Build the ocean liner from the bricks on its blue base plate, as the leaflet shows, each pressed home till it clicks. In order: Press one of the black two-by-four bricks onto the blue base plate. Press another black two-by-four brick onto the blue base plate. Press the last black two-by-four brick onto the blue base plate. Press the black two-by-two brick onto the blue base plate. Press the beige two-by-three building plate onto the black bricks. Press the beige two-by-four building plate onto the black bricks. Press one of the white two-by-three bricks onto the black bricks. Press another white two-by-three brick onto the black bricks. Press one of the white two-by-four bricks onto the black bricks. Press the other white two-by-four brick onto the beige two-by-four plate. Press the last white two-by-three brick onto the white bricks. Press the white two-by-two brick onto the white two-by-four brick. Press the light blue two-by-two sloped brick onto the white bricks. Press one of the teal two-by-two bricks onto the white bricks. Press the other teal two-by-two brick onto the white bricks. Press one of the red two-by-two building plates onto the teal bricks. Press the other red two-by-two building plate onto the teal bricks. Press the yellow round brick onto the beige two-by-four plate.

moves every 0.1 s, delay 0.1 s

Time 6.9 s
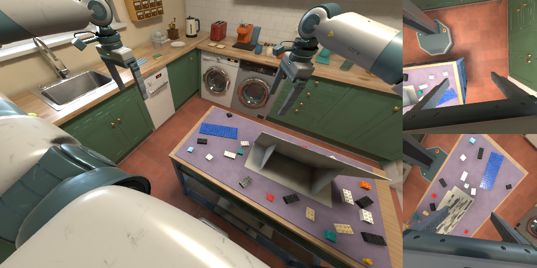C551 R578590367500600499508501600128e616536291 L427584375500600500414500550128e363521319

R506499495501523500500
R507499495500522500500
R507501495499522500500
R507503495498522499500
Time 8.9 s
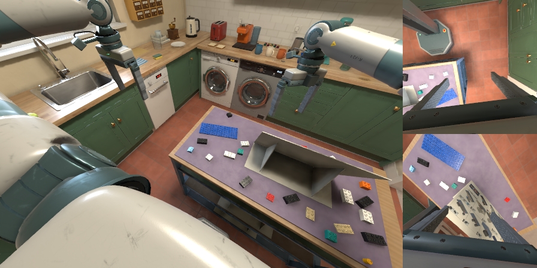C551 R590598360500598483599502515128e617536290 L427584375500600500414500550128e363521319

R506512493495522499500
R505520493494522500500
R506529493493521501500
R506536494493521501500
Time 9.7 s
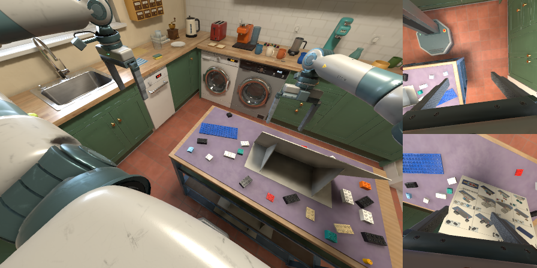C551 R594616356487594470593502464128e616547292 L427584375500600500414500550128e363521319

R504532494494517502500
R503524495495512501500
R502513496497507501500
hold
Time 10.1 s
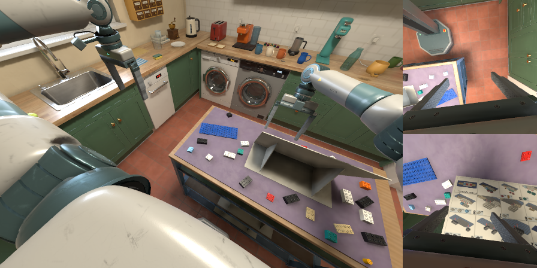C551 R595627355479591466585500447128e615556293 L427584375500600500414500550128e363521319

R500500498
hold
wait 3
R501498497
hold
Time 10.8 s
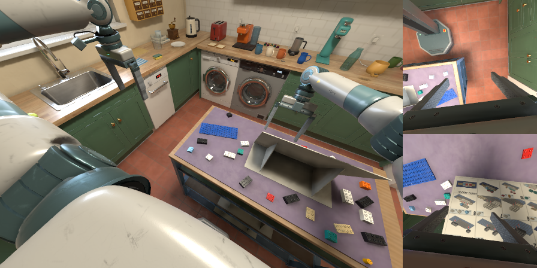C551 R595628355478591465584500446128e615557293 L427584375500600500414500550128e363521319

hold
R500499497
hold
hold
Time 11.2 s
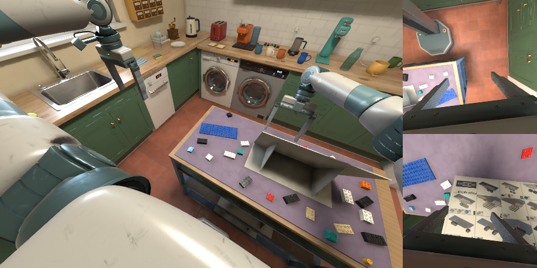C551 R595628355478591466584500446128e615557293 L427584375500600500414500550128e363521319

hold
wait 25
B500504502
B501514509
B502528517
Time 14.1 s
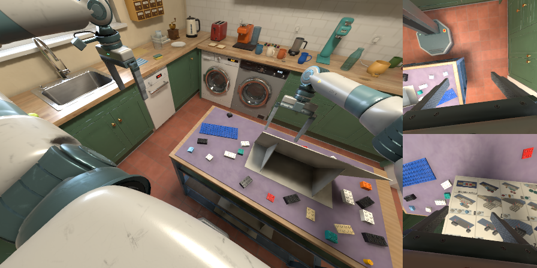C551 R595628355478591466584500446128e615557293 L427584375500600500414500550128e362521320

B503541524
B504549529
B504551531
B503547529
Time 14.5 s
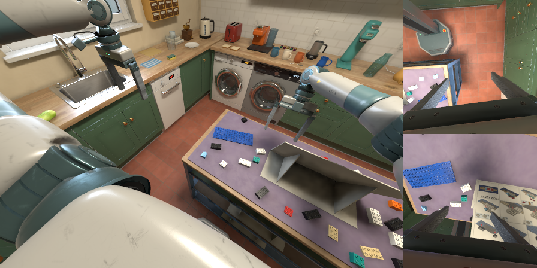C551 R595628355478591466584500446128e618557290 L427584375500600500414500550128e366522319

B502537523
B501523515
B501509506
hold
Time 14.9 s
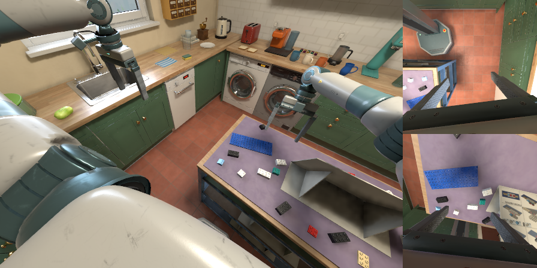C551 R597628354478591465584499446128e619557290 L428585374501600500414501550128e366521318

hold
hold
hold
hold
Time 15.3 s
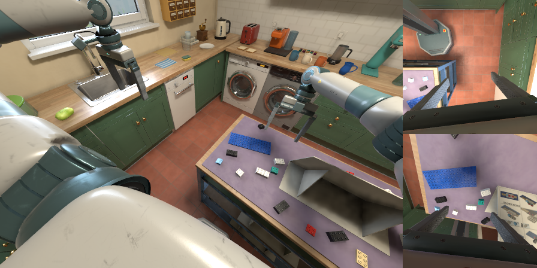C551 R595628355477591466584500446128e614557293 L427584375500600500414500550128e362521320

hold
hold
hold
hold
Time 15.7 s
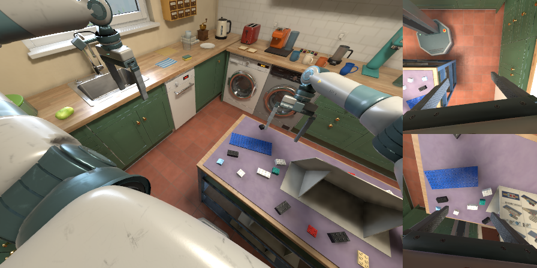C551 R595628355478591465584500446128e616557293 L427584375500600500414500550128e363521319

hold
hold
hold
R500502498e496505502 L500502498e502503502
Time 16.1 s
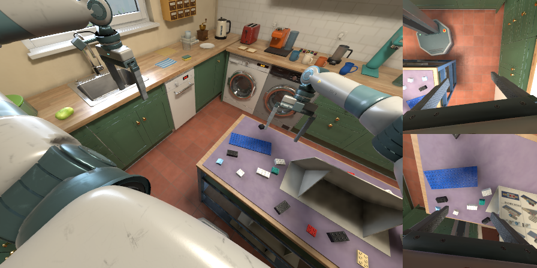C551 R595628355478591465584500446128e615557293 L427584375500600500414500550128e363521319

R501510497e496512502 L501509497e502510502
R501519497e496521502 L501518497e502519502
R501525498e496527503 L500524498e501525502
R500525499e496527503 L500525499e501526502
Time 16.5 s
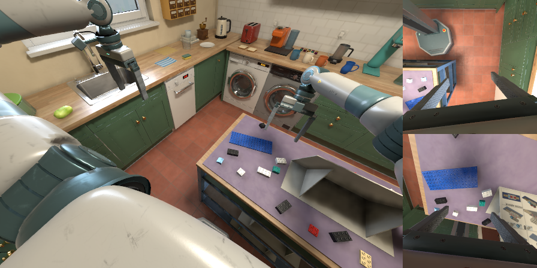C551 R595628355478591466584500446128e615556293 L427584375500600500414500550128e363520319

R500519499e496521503 L499519499e501520502
L500510498
L500502497
hold
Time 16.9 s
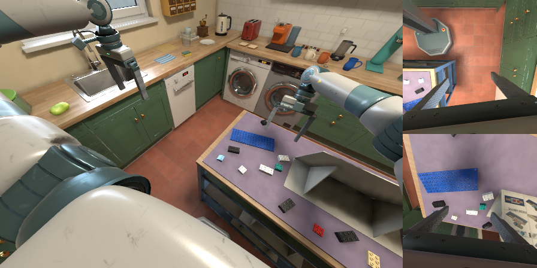C551 R595628355478591465584500446128e615557293 L427584375500600500414500550128e363521319

hold
hold
hold
R491504498502498499460
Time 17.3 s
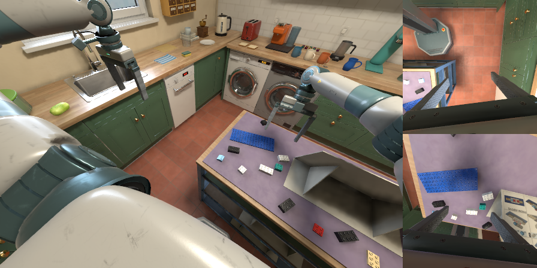C551 R595628355478591466584500446128e615557293 L427584375500600500414500550128e363521319

R481509498504497498460
R468515497507494497467
R460518496509493496500
R454521495511491496500
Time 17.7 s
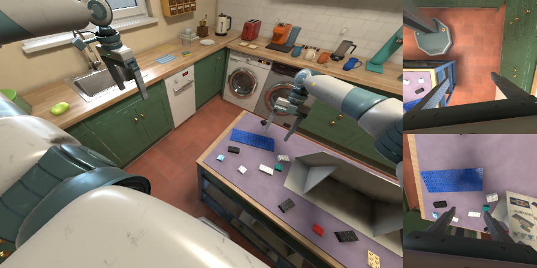C551 R588632355482593469587500450086e616558292 L427584375500600500414500550128e363521319

R452522495511491496500
R450523496511491496500
R450523497511492496500
R450523498512492496500
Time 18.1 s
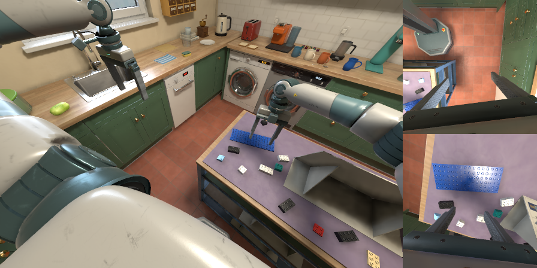C551 R572640354490597480591501460086e617560291 L427584375500600500414500550128e363521319

R450523498512491496500
R450522498511491496500
R452521498511491496500
R459518498509493497500
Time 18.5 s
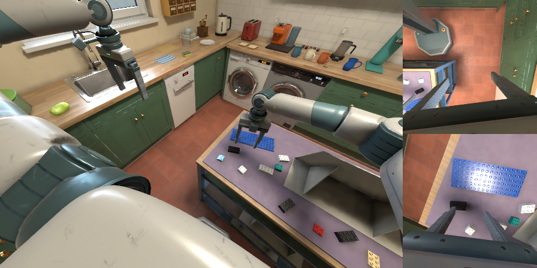C551 R555648353497600492595501469086e613563294 L427584375500600500414500550128e363521319

R469513499507495498500
R482507499504497499500
hold
hold
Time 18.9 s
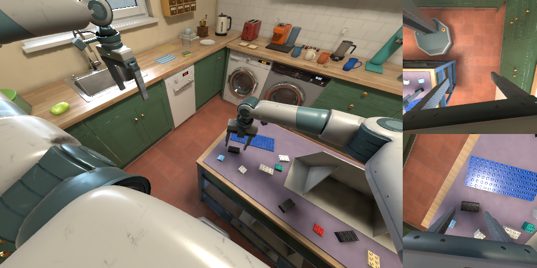C551 R545652353500600500597500475086e607565297 L427584375500600500414500550128e363521319

hold
hold
R502511500500502500500
R504522502500504499500
R503532502500504499500
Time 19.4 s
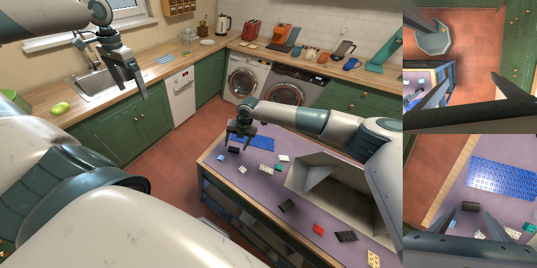C551 R545653353500600500597500475086e607565298 L427584375500600500414500550128e363521319

R502532501501503500500
R500522499
R501511498
hold
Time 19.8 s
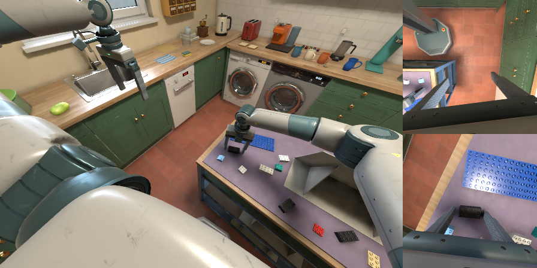C551 R546664354500600500596500471086e605572297 L427585375500600500414500550128e363521319

hold
hold
R500498499500497500460
R499498500500495500460
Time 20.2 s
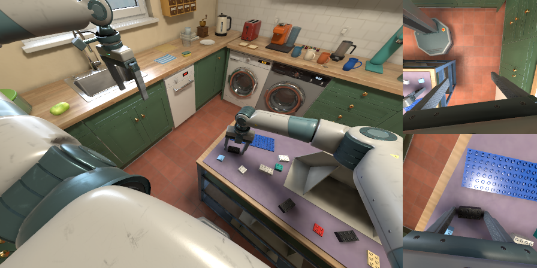C551 R546664354500600500596500471086e605573297 L427584375500600500414500550128e363521319

R499498500500495500460
R500498499500497500490
R500498499500499500490
R500499499500500500490
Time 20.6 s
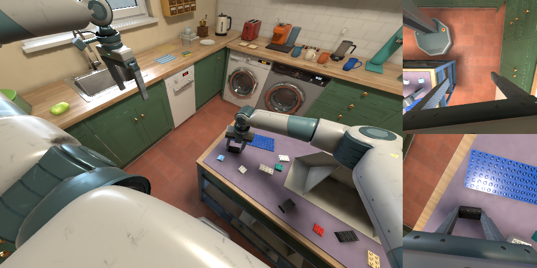C551 R545664354500600500597500476063e604572297 L427584375500600500414500550128e363521319

R500499499
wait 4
R500490498
R502481498
R510473503
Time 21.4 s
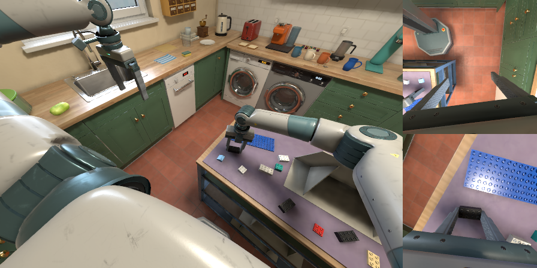C551 R545663354500600500597500476063e604572297 L427584375500600500414500550128e363521319

R520471508
R532476513500501500500
R539483516500502500500
R543491518500504500500
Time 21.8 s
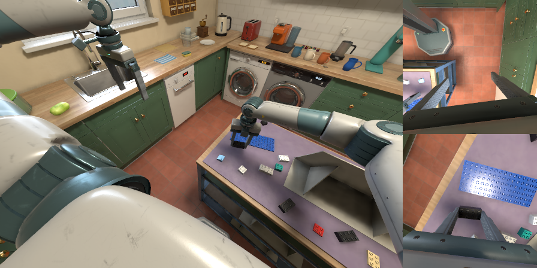C551 R552654358500600500597500475063e608567297 L427584375500600500414500550128e363521319

R544497518500505500500
R545501517500506500500
R545503516500506499500
R543506515501506500500
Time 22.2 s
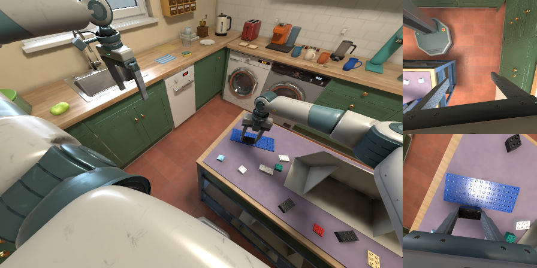C551 R567653364500600500595500470063e612566294 L427584375500600500414500550128e363521319

R537509514501505500500
R525514509
R512516505
R503512501
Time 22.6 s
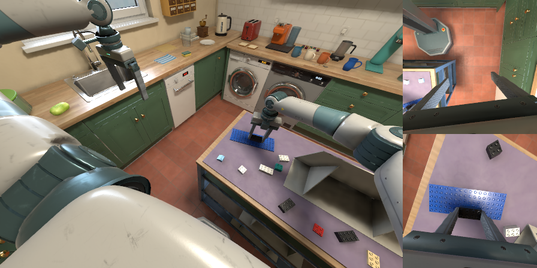C551 R579657369499600500594501465063e613568293 L427584375500600500414500550128e363521319

R500506499
hold
hold
hold
R501502499500501500500
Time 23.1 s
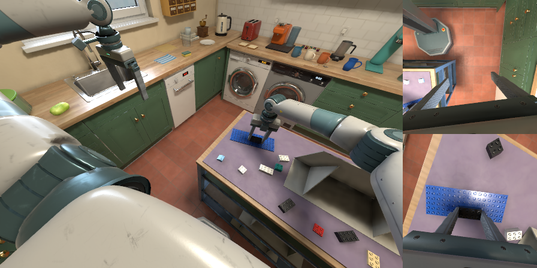C551 R579660369500600500594500465063e612570293 L427584375500600500414500550128e363521319

R501505499
R501507499
R500506499
R500504498
